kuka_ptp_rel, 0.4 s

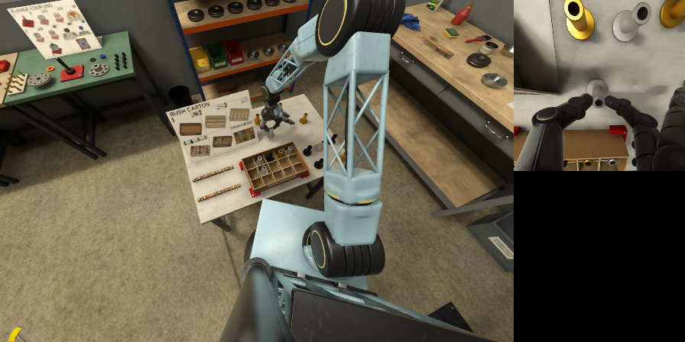R joints -16 47 13 102 -24 34 101, 672 280 72, 4 -6 -100, 56 -82 7, 19, tips 0 -23 175, 30 124 158, 0 19 178, -30 126 156. Torso joints 557. Base. Head 13 65. Camera 0 217 886, 42 9 -90, 22 -98 0

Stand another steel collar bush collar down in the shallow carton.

PTP_REL {A1 0.09, A2 -0.41, A3 0.13, A4 0.07, A5 0.15, A6 0.33, A7 -0.14}
GRIP(3.8)
